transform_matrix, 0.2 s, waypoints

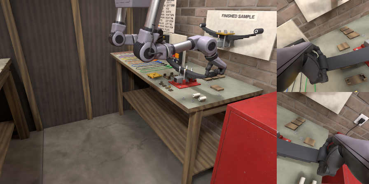R 360 -240 991, 0 16 -99, 99 -14 -3, 15, tips 15 23 107, 22 63 110, 5 44 74, -11 40 66, -27 38 59. L 355 236 992, 0 -19 -98, -99 -15 3, 13, tips 15 -25 108, 22 -63 110, 5 -43 74, -11 -40 66, -27 -38 59. Base. Camera -439 -984 1353, 37 83 -41, 91 -41 -1
right matrix: 0.143 0.990 -0.004 0.360 0.978 -0.141 0.156 -0.240 0.154 -0.026 -0.988 0.991; gripper: 0.015; thumb: 0.015 0.023 0.107; index: 0.022 0.063 0.110; middle: 0.005 0.044 0.074; ring: -0.011 0.040 0.066; little: -0.027 0.038 0.059
left matrix: 0.148 -0.989 -0.001 0.355 -0.971 -0.145 -0.188 0.236 0.185 0.029 -0.982 0.992; gripper: 0.013; thumb: 0.015 -0.025 0.108; index: 0.022 -0.063 0.110; middle: 0.005 -0.043 0.074; ring: -0.011 -0.040 0.066; little: -0.027 -0.038 0.059
base: 0.000 0.000 0.000

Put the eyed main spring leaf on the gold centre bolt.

right matrix: 0.142 0.990 -0.004 0.360 0.978 -0.140 0.157 -0.240 0.155 -0.026 -0.988 0.990; gripper: 0.012; thumb: 0.016 0.027 0.108; index: 0.022 0.064 0.109; ring: -0.011 0.041 0.066
left matrix: 0.147 -0.989 0.000 0.355 -0.971 -0.144 -0.188 0.236 0.186 0.028 -0.982 0.992; gripper: 0.010; thumb: 0.014 -0.029 0.108
